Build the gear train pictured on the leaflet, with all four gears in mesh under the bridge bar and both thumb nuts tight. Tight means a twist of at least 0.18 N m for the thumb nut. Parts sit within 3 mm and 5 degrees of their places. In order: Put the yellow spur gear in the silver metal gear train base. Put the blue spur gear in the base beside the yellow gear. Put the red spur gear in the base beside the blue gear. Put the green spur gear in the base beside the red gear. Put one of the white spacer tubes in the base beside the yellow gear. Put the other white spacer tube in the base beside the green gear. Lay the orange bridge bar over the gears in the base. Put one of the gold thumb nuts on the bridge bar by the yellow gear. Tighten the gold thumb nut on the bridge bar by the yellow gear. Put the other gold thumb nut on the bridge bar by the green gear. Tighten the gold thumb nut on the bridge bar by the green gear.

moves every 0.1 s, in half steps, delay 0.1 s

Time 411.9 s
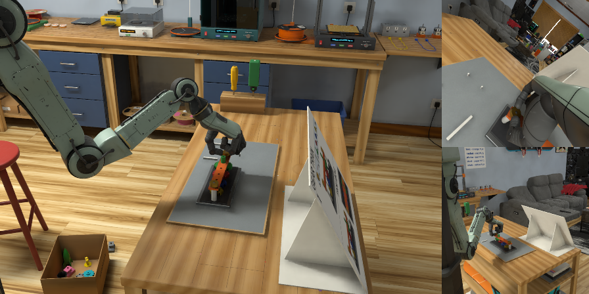C528 R510667554501600500600499495007t521537628i525574630m508554576r486552567e411645511

R499498502500506500500
R499498502498508499500
R500498500498508499500t505516493
R500498500500506500500
R499498502499506502500
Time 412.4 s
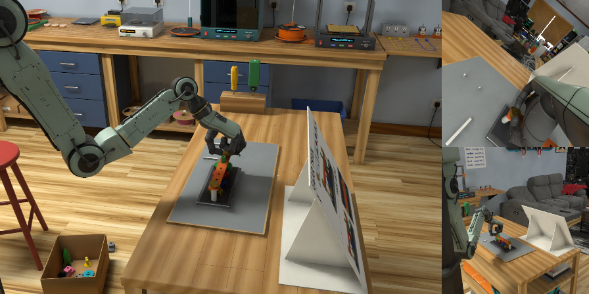C528 R510667554501600500599499489007t520537628i525574630m508554576r486552567e411645512

R498498499499508502500
R498498499500506500500
hold
R499498502500502500500
R499498502500504500500
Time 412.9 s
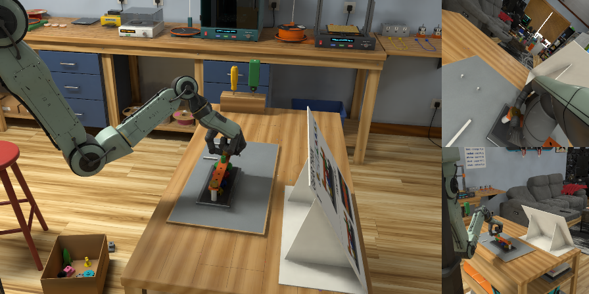C528 R510667554501600500599499485007t521537628i525574631m508554576r486552567e412644512

Rt506516492
R500498500500502500500
R500498500500504500500
R499498502500506500500
R499498502500506500500
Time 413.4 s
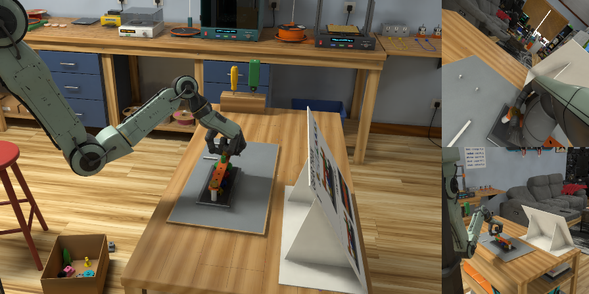C528 R510667554501600500598499482007t522537628i525574630m508554576r486552567e412644513

hold
R499498502500504500500
hold
hold
R500498500500502500500
R500498500500506500500
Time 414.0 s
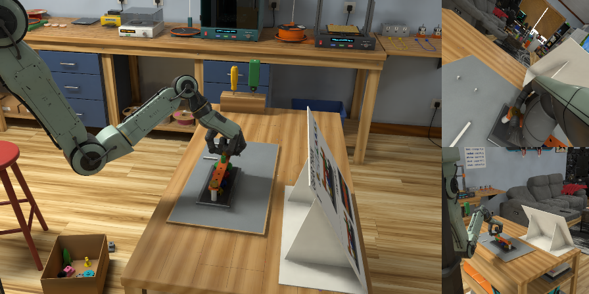C528 R510667554501600500598499479007t522537628i525574630m508554576r486552567e412644513

R500498500500508500500
R500498500498506499500
R500498500498506499500
R499500502500508500500
R499500502500508500500
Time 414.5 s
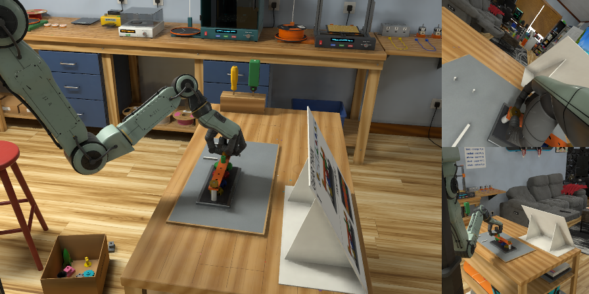C528 R510667554501600500597499474007t522537628i525574630m508554576r486552567e412644514

R500500500500508500500
R500500500499508502500
R500500500499506502500t506517493
R500500500500506500500
R500500500500506500500
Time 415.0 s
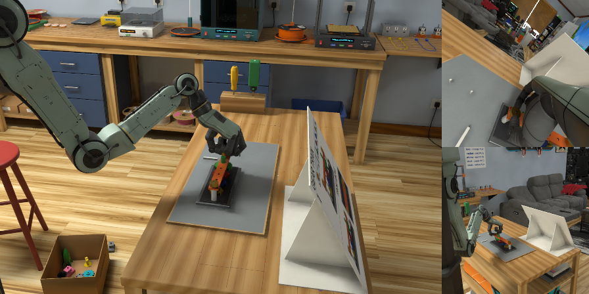C528 R510667554501600500595499468007t522537628i525574630m508554576r486552567e413643515

hold
R499500502500504500500
hold
hold
R500500500500504500500
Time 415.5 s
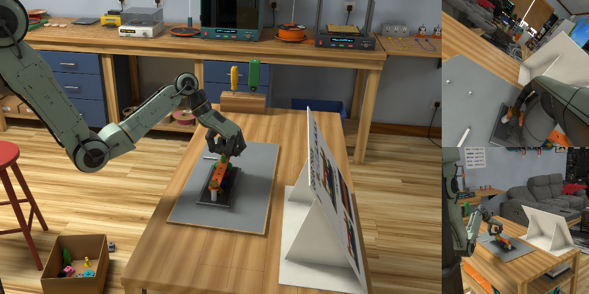C528 R510667554501600500594499465007t523537628i525574630m508554576r486552567e413643516

hold
R499500502
R499500502499502502500
R499502502499504502500
R499502502500504500500
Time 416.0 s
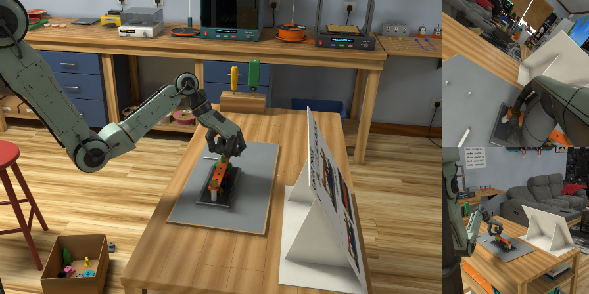C528 R510667554501600500593499463007t523537628i525574630m508554576r486552567e414643516

hold
R499500502500504500500
R499500502500508500500
R499500502500508500500
R501500502498506499500
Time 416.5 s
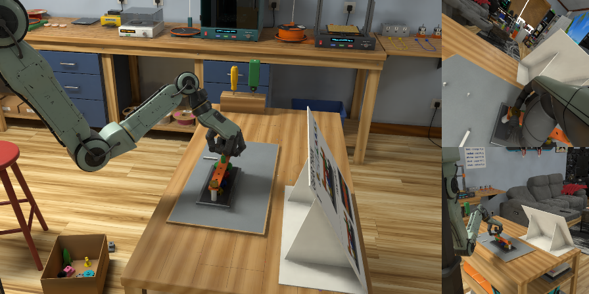C528 R510667554501600500592499461007t523537628i525574630m508554576r486552567e414643516

R502500501498508499500
R502500501500508500500
R502500501499506502500
hold
R502500501500504500500
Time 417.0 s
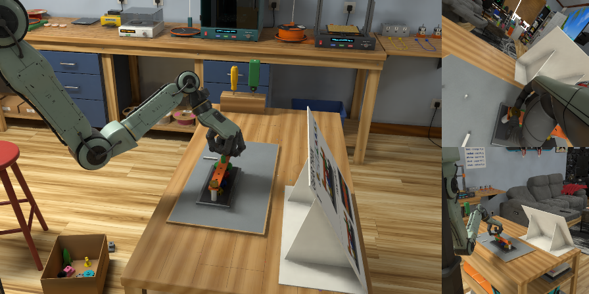C528 R510667554501600500589499455007t523537628i525574630m508554576r486552567e415642518

hold
R500500500
R500500500500504500500
hold
hold
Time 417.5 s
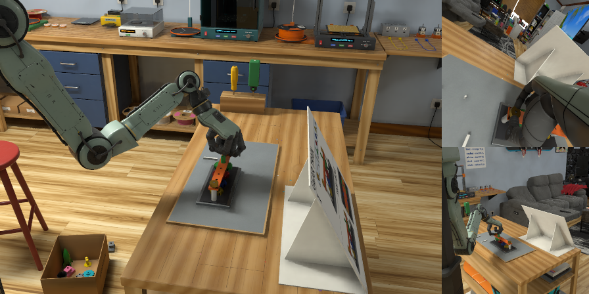C528 R510667554501600500588499453007t523537628i525574630m508554576r486552567e415642518

R502500501500504500500
hold
hold
R502500501500504500500
R502500501500506500500
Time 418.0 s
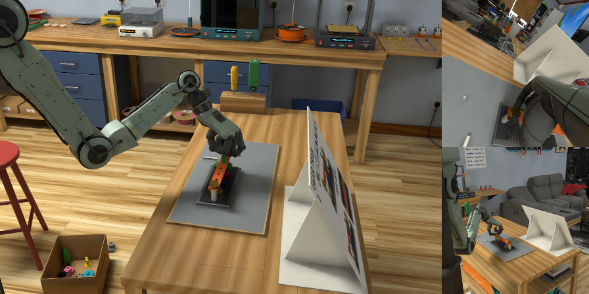C528 R510667554501600500587499452007t523537628i525573630m508554576r486552567e415642518

R502502501499506502500
R500502500499508502500
R500500500500508500500
R500500500498508499500
R500502500498508499500
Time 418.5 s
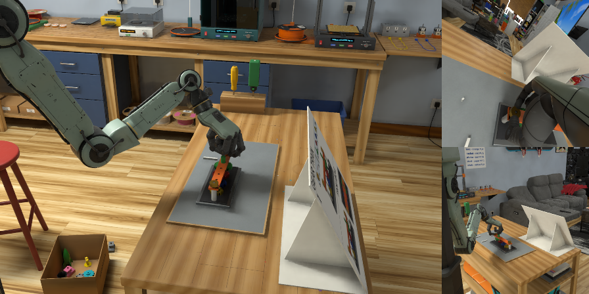C528 R510667554501600500585500447007t523537628i525574630m508554576r486552567e416641519

R500502500500508500500
R500500500499508502500
R500500500499508502500
R500502500500508500500
R500502500500508500500
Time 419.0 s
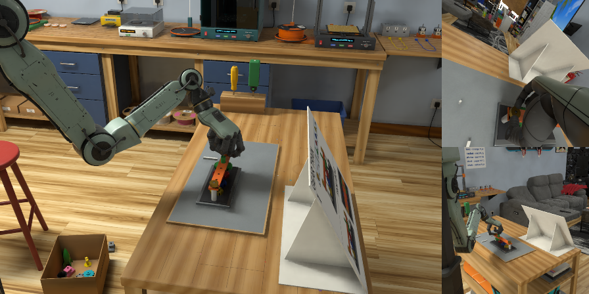C528 R510667554501600499581499441007t523537628i525574630m508554576r486552567e417640520

R500502500500506500500
R500502500500504500500
hold
hold
R500500500500504500500
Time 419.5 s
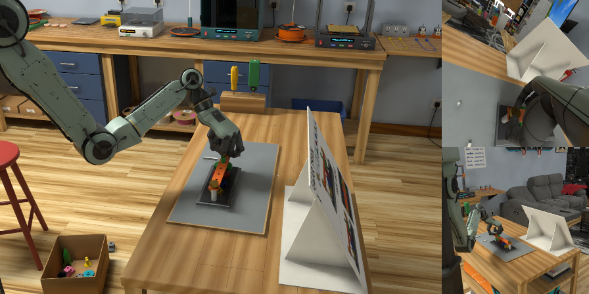C528 R510667554501600499579499438007t523537628i525574630m508554576r486552567e418640521

R500500500500506500500
R500502500500506500500
R500500500500506500500
R500500500499506502500t507517493
R502500501499508502500
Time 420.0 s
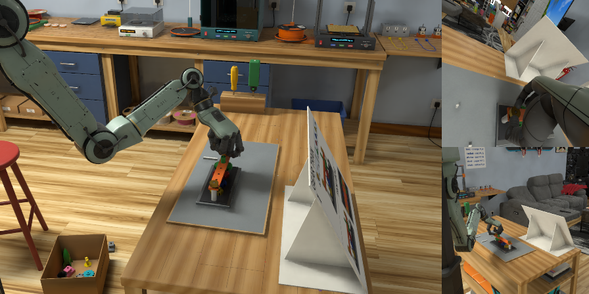C528 R510667554501600499576499435007t523537628i525574630m508554576r486552567e418640522

R502500501500508500500
R500500500500506500500
R502500501500506500500
R501500502500506500500
R501500502500506500500
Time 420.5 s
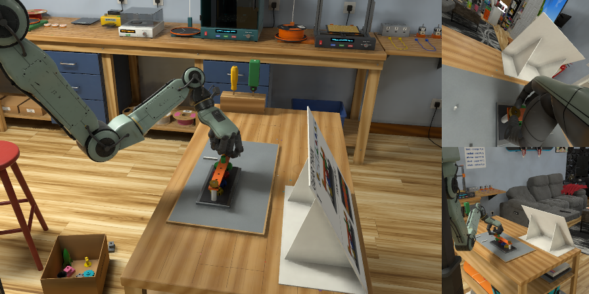C528 R510667554501600499573499431007t525537628i525573630m508554576r486552567e419639523

R502500501500506500500
R501500502500506500500
R501500502500508500500
R501500502500508500500
R501500502500506500500
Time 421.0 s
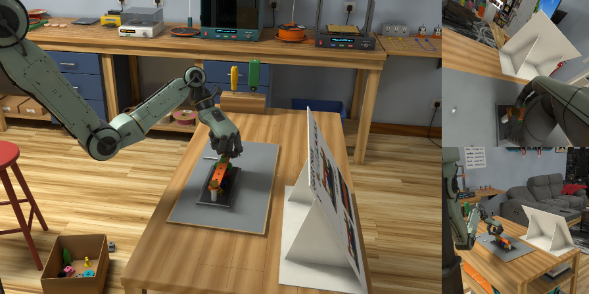C528 R510667554501600500569499427007t525537628i525573630m508554576r486552567e420638524

R501500502500506500500
R502500501500506500500
R502500501500506500500
R501500502499506502500
R499500502499506502500
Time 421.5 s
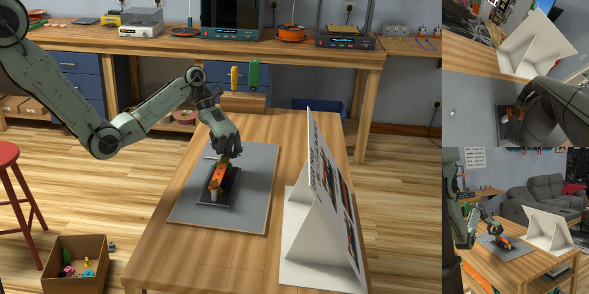C528 R510667554501600500566499424007t525537628i525574630m508554576r486552567e421638524

R500500500500506500500
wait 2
Rt503513495i501488494
Rt501504498i500495498
Rt500499500i501500500
R500500500i501500500
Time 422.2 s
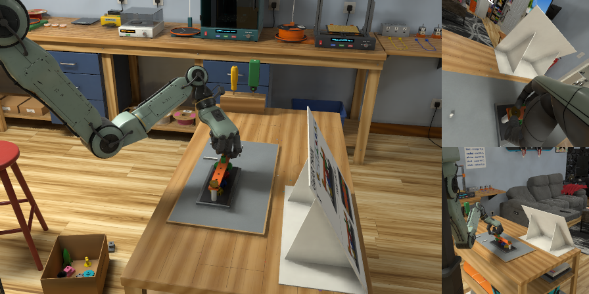C528 R510667554501600499564499423008t524536629i525574631m508554576r486552567e422637525

R500500500500502500500t501499500i500501500
Rt501499500
Rt501497501i499502500
Rt501493501i499507499m500499504r500498504
Rt499493501i498508499m500500507r500498506
Rt498498499i498504500m500500507r500499506
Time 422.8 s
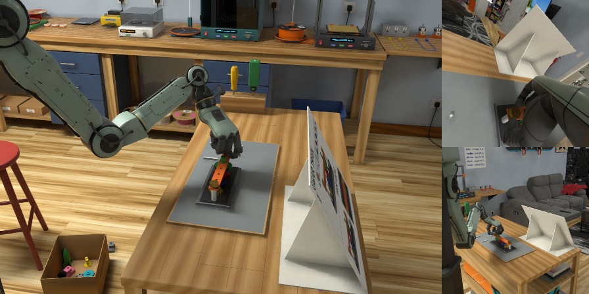C528 R510667554501600499563499422017t524530630i524580630m508553578r487551569e422637525

Rt498502499m500500507r500499507
R500496500m500499506r500499506
R500492500m500499505r500498505
R499486502
R499480502
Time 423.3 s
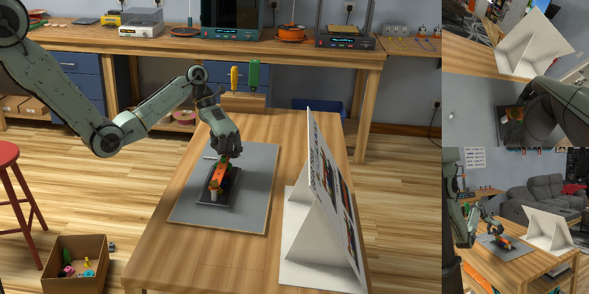C528 R510666554501600499563499422018t522530629i523582631m508552589r487548579e422637525

R502474501500496500500
R502468501500490500500
R500464500500486500500
R498466499500484500500
R501480498500488500500
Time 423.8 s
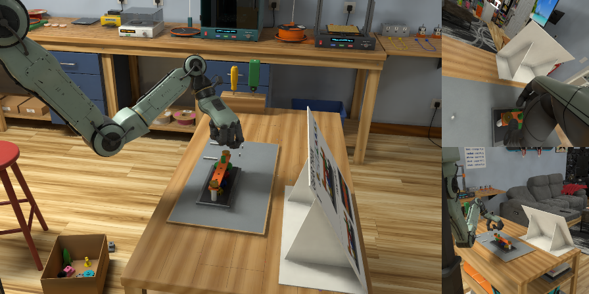C528 R510657554501600500569499428017t522531629i523582631m508552589r487548579e423636526

R501494498
R500500500
hold
Rt500498500i500502500
R493494502500494500500t500494500i500505500
R487486502500488500500t499491502i499508502
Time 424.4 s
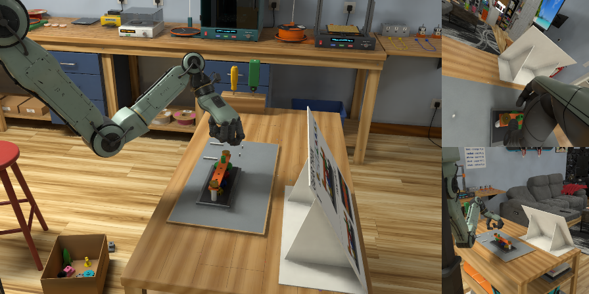C528 R510656554501600500572499430018t522530629i523583631m508552589r487548579e423636525

R479480502500484500500t497490508i498510508
R472476504500480500500t496490513i497510512
R469476506500476500500t498490515i498510515
R469478508499476502500t502490511
R468482511499476502500t503491506i500508505
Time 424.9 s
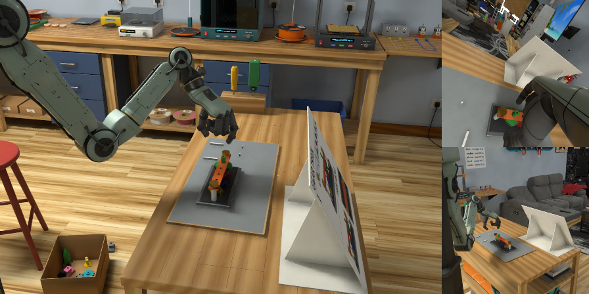C528 R504650555501600500583499444042t519515643i519599645m508552589r487548579e418639523

R464486515500476500500t500489502i500510501
R461486518500478500500t502490501i500512501
R460488522501478502500t502488500i500512500
R460492524501478502500t498489499i500510499
R459494526500478500500t497489498i500509498
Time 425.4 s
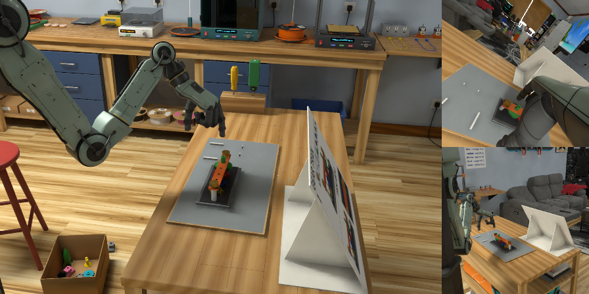C528 R493646560501600500593499464067t522498649i519616650m508552589r487548579e412642521

R457494525500478500500
R457494527501476502500
R462496524501478502500t500499500
R467496520501482502500
R475496516501486502500
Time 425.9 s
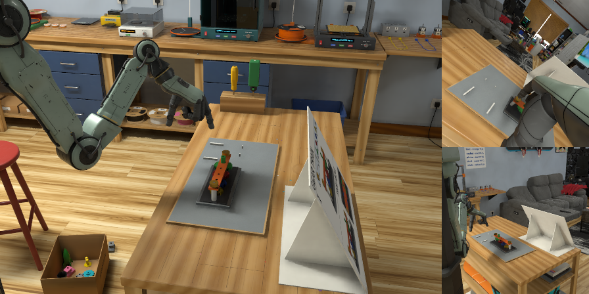C528 R481644568500600500599500486082t519487647i519625648m508552589r487548579e406644520

R482498511500492500500
R491498504500496500500
hold
hold
hold
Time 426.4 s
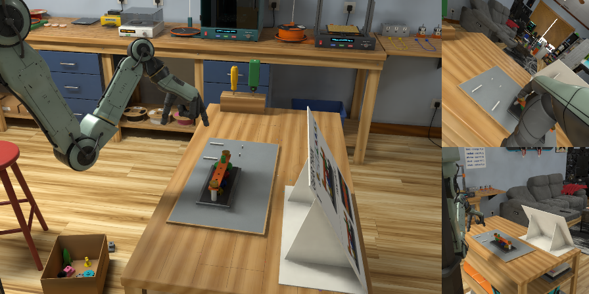C528 R477644570500600501600500492082t519487647i519625648m508552589r487548579e404645520

hold
hold
hold
hold
hold
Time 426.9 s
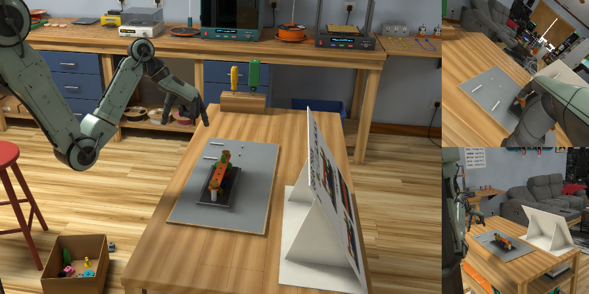C528 R477644570500600501600500492082t519487647i519625648m508552589r487548579e404645520

hold
hold
hold
hold
hold
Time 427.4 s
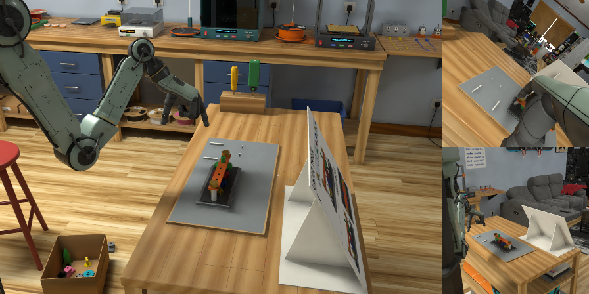C528 R477644570500600501600500492082t519487647i519625648m508552589r487548579e404645520

done
